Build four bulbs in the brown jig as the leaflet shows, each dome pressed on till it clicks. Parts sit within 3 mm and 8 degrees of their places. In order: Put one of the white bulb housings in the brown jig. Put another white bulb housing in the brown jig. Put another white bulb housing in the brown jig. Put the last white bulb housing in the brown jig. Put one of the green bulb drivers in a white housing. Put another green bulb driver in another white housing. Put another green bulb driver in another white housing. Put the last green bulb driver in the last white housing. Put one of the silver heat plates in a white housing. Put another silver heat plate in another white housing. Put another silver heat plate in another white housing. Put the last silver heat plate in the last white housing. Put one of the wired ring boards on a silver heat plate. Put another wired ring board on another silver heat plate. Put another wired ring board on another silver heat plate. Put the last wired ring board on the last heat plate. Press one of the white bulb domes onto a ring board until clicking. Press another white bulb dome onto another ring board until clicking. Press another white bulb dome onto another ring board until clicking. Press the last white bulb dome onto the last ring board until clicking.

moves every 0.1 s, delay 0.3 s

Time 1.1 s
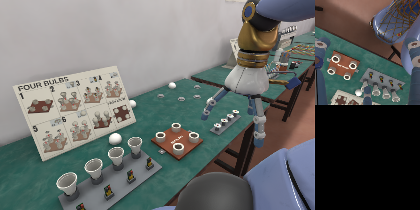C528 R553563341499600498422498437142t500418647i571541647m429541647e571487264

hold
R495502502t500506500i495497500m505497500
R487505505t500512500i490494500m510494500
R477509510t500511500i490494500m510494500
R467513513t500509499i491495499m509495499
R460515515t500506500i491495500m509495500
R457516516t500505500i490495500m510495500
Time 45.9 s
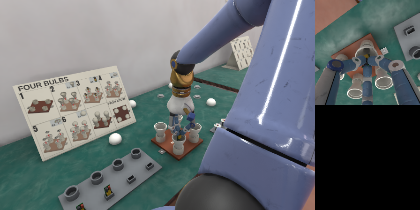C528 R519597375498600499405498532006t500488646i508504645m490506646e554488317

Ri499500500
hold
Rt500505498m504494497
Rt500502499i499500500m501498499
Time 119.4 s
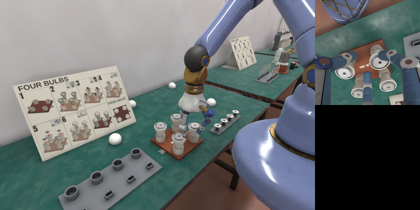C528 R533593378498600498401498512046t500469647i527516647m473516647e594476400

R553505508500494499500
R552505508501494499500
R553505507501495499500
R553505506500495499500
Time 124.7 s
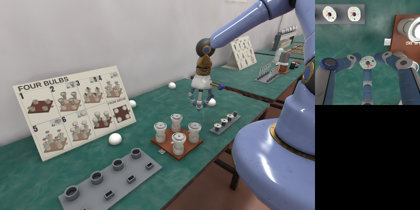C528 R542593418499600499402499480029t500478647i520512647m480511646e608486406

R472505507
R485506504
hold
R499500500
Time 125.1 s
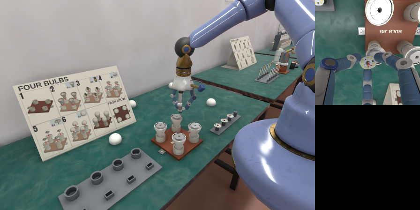C528 R523592411500600499402499480029t500478647i520512647m480511646e593489409

hold
hold
R502503500
R502507500
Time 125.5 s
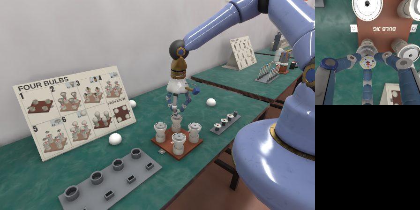C528 R521593410499600499402499480029t500478647i520512647m480511646e592489409

R501509500
R500509500
R500508500
R500508500
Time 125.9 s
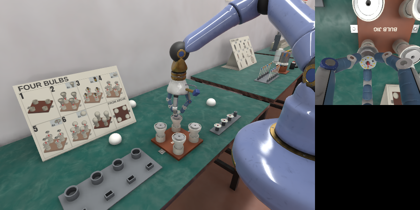C528 R521596410499600498402499480029t500478647i520512647m480511646e592491409

hold
R500501500
hold
hold
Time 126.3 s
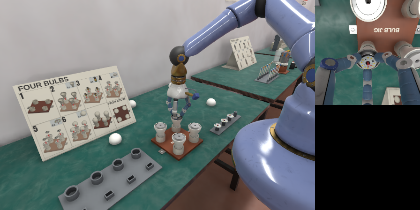C528 R521599410499600498402499480029t500478647i520512647m480511646e591492410

Rt500501500i498499500m501500500
Rt500499500i499500500m501500500
Ri501500500m499500500
Rt500498500i502501500m498501500
Rt500498500i503501500m497501500
Rt500497500i503502500m497502500
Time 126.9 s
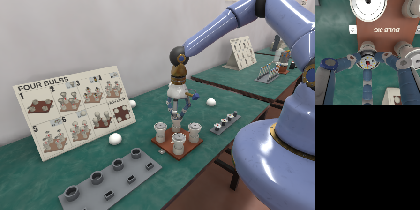C528 R521599410499600499402499480030t500477647i520512647m480512647e591492410

Rt500492500i506504500m494504500
Ri506504500
Ri506503499m494503500
Rt500499500i502501500m498501500
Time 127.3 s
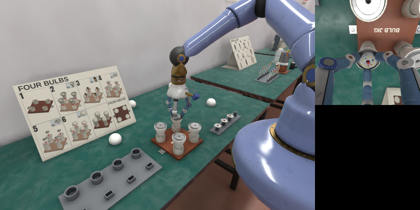C528 R521599410499600499402499480035t500475647i522513647m478513646e591492410

hold
Ri499499500
hold
hold
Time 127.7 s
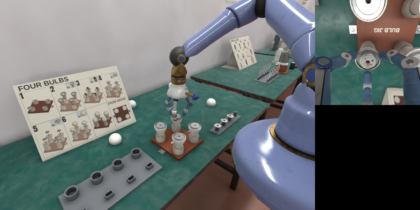C528 R521599410499600499402499480048t500469647i528516647m472516646e591492410

hold
R501489499
R504479498
R516479494
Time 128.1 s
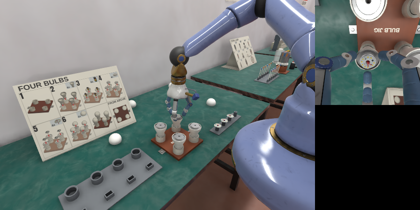C528 R521599410499600499402499480047t500469647i527516647m473516646e591492410

R529485489
R541496485
R547506483500500500500
R549512482
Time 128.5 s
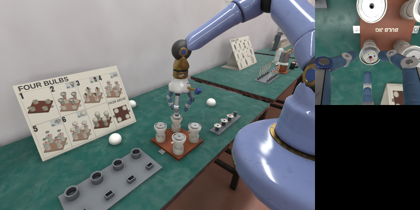C528 R526592412499600499402498480047t500469647i527516647m473516646e599487407

R549513482
R549513482
R550513482
R550513482
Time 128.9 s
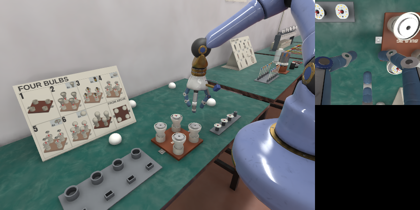C528 R548594418498600499402498480047t500469647i527516647m473516646e617486404

R549514481
R547516482
R545518483
R535518487
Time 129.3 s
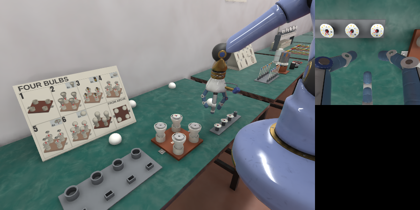C528 R570600425498600499402498480047t500469647i527516647m473516646e632489399

R524518491
R513517495
R505515498
R501509500
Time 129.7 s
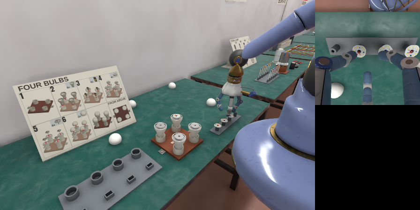C528 R588608430498600498402498480047t500469647i527516647m473516646e641494396

hold
hold
hold
R499500499t500505500i495497500m505497500
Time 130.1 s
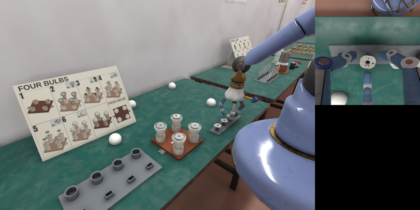C528 R591614431498600499402498480047t500469647i527516647m473516646e641497397

Ri491495500m509495500
Rt500505500i496498500m506497500
Rt500505500i496497500m504498500
Rt500505500i497498500m503498500
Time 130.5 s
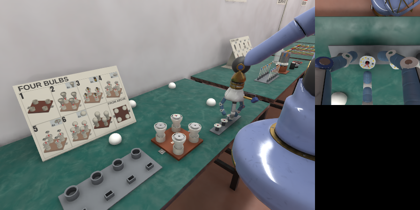C528 R591614431499600499402498480039t500472647i523514647m476514647e641497397

Rt500502499i497498499m503498499
Rt500502500i498499500m502499500
Rt500502499i498499499m502499499
hold
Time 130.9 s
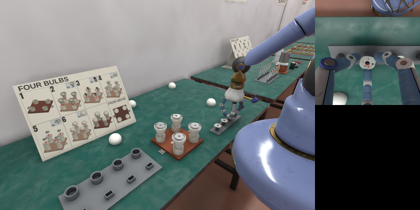C528 R591614431499600499402498480029t500477647i520511647m481511647e641497397

R500498500
R500493500
R500487500
R498481500
R494477501
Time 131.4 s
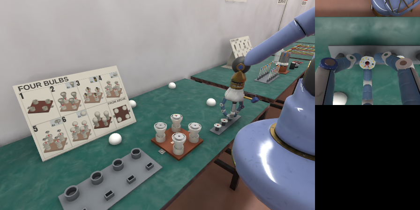C528 R591613431499600499402498480029t500478646i519511646m481511646e642496397

R480476504
R464477508
R454482511
R450488512
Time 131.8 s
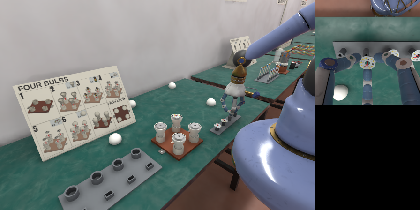C528 R589604430499600499402499480029t500478646i519511646m481511646e640489394

R448492513
R448493513
R448493513
R448493513
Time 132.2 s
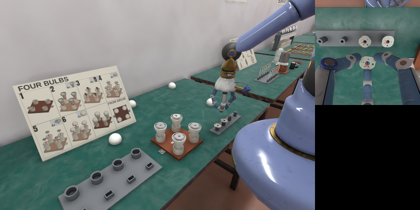C528 R569597421499600499402499480029t500478646i519511646m481511646e627484398

R448493513
R448492513
R447492513
R447492513
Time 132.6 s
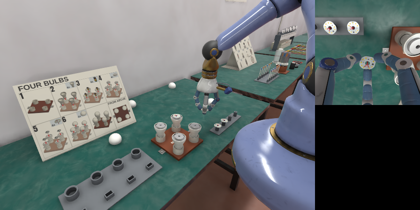C528 R547594412499600499402499480029t500478646i519511646m481511646e611484404

R448492513
R448493513
R450497513
R455502511
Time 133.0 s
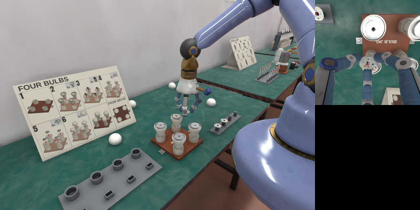C528 R525591402499600499402499480029t500478646i519511646m481511646e592485406

R469508507
R485513504
R495509502
hold
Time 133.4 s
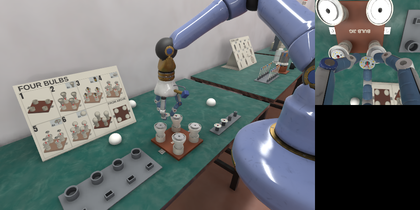C528 R505590394499600499402499480029t500478646i519511646m481511646e575489406

hold
hold
R501504500
R501507499
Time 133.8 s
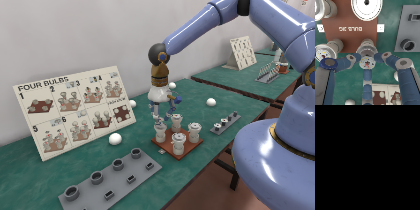C528 R503594393499600499402499480029t500478646i519511646m481511646e573491406

R500508499
R500508500
R501508500
R501507500
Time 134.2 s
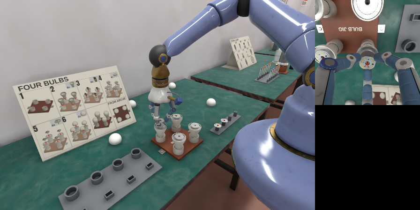C528 R503596393499600499402498480029t500478646i519511646m481511646e573492407

R500504500
hold
hold
Rt500501500
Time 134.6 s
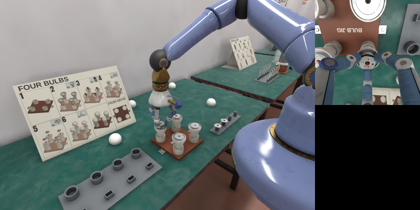C528 R503599393499600499402498480029t500478646i519511646m481511646e572493407

Ri499500500m501500500
Rt500499500i501500500m499500500
Rt500499500i501501500m499501500
Rt500498500i502501500m498501500
Rt500497500i503502500m497501500
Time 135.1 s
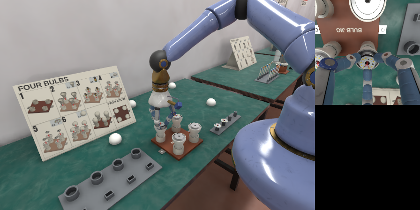C528 R503599393499600499402498480029t500477647i519511647m481511646e572493407

Rt500494500i506503500m495503500
Rt500494500i506503500m495503500
hold
Rm497501500
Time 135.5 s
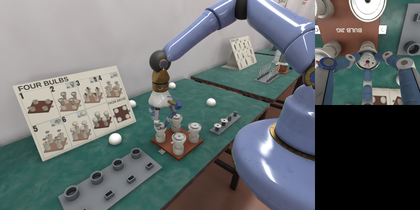C528 R503599393499600499402498480035t500475647i522513647m478513647e572494407

Rt500499500
hold
hold
R501490499
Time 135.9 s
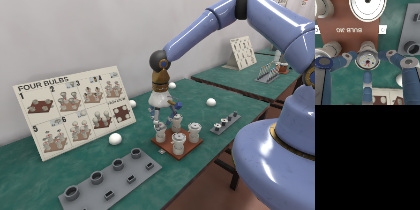C528 R503599393499600499402498480046t500469647i527515647m473515647e572494407

R504479498
R515478494
R529482491
R542492488
R549502485
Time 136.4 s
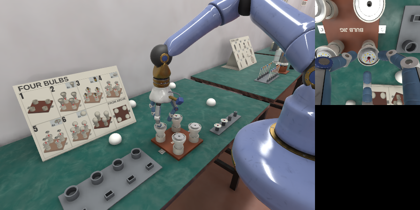C528 R506592394498600499402498480046t500469647i527515647m473515647e577489406

R550508484
R550510484
R551511485
R551510484
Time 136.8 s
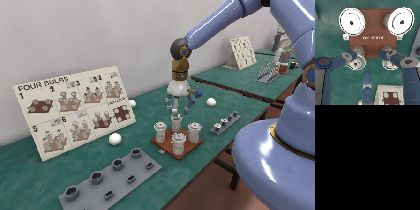C528 R526592401498600499402498480046t500469647i527515647m473515647e595484406

R550510484
R550510484
R550510485
R549511485
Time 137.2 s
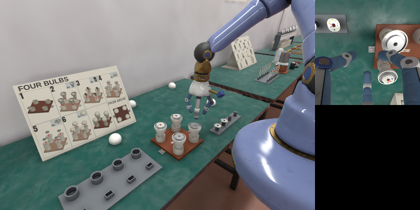C528 R551597410498600499402498480046t500469647i527515647m473515647e613483403

R548514485
R544518487
R532521490
R519522494
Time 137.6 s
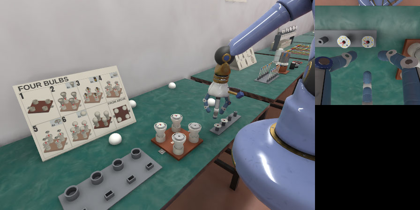C528 R570602417498600498402498480046t500469647i527515647m473515647e629486398

R508519497
R502516499
R500509500
hold
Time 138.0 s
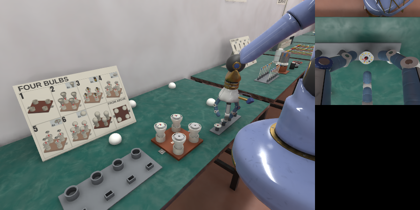C528 R580611420498600498402498480046t500469647i527515647m473515647e635491399

hold
R499500501t500503500i497499500m502499500
R499500502t500505500i493496500m507496500
Rt500505500i496498500m506497500
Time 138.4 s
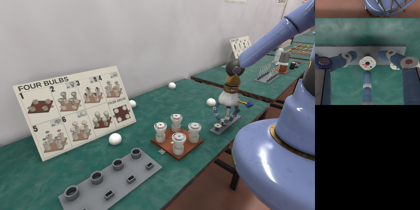C528 R580614420499600499402498480046t500469647i527515647m473515647e634493400

Rt500505500i496498500
Rt500505500i496498500m504498500
Rt500501499i497499499m502499499
Rt500501499i497498499m503498499
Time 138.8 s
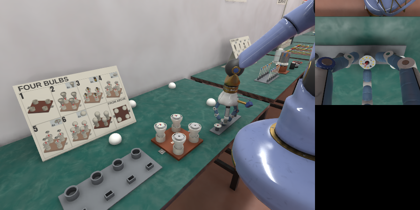C528 R580614421499600499402498480035t500475647i522513647m479512647e634493400

Rt500501500m501500500
Rt500502500m502499500
R500499500t500502500
R500494500
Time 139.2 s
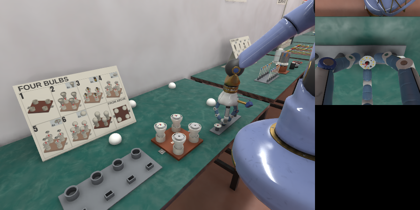C528 R580614421499600499402498480030t500477646i520511646m480511646e634493400

R499487501i498499500m502499499
R499483501
R498480500
R489475501i498499499
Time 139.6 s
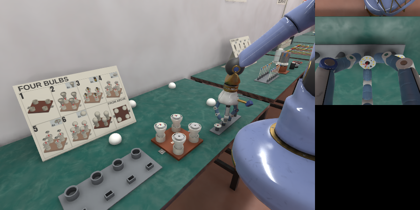C528 R579611421499600499402498480029t500477646i520511646m481511647e634491399

R477472502e486478500
R465477502
R456484502
R453488502
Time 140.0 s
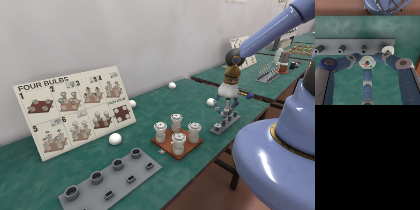C528 R575600418499600499402499480029t500477646i519511646m481511646e632483395

R452491502
R452492501
R452493501
R454495501
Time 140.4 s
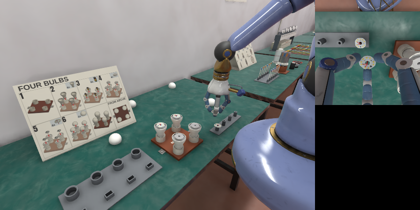C528 R558594406499600499402499480029t500477646i519511646m481511646e620478397

R458497502
R470501502
R482505501
R492505500
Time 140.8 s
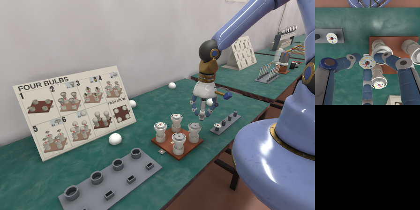C528 R542592395499600499402499480029t500477646i519511646m481511646e605477400

hold
hold
hold
R501503500
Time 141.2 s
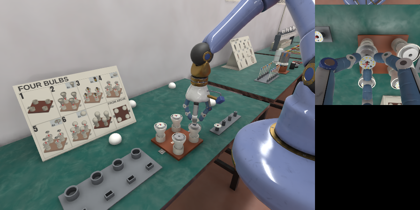C528 R538594392499600499402499480029t500477646i519511646m481511646e600478402

R502507500
R501508500
R500508500
R500508500
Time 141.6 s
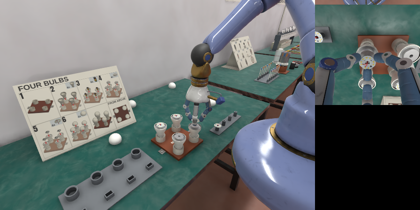C528 R538595392499600499402498480029t500477646i519511646m481511646e600479402

R500508500
R500505499
hold
hold
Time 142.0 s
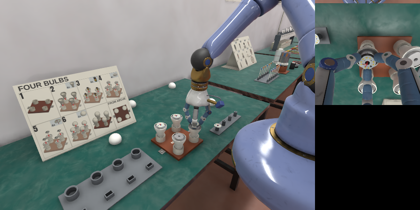C528 R538599392499600499402498480029t500477646i519511646m481511646e598481404

hold
Rt500501500i499500500m501500500
Rt500501500i500500501m501500500
Rt500499500i501501500m499501500
Rt500498500i501501500m498501500
Rt500497500i502501499m497501500
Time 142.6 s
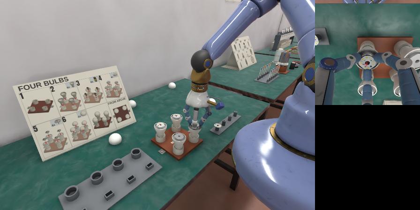C528 R538599392499600499402498480029t500477646i519511646m481511646e598481404

Rt500496500i503501500m497501500
Rt500492500i506503500m494503500
Rm495503500
Rt500496500i505503500m495503500
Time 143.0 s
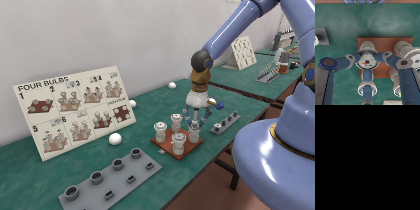C528 R538599392499600499402498480033t500475646i521512646m479512646e598481404

Ri504503500m496503500
Ri502501500m499501500
Rt500501500
Ri499500500
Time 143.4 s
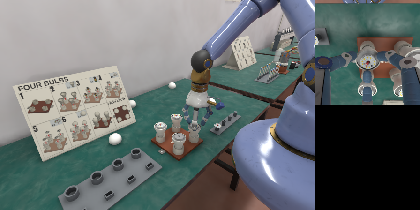C528 R538599392499600499402498480046t500468646i526515646m474515646e598481404

hold
hold
R501491500
R503482500
R511482499
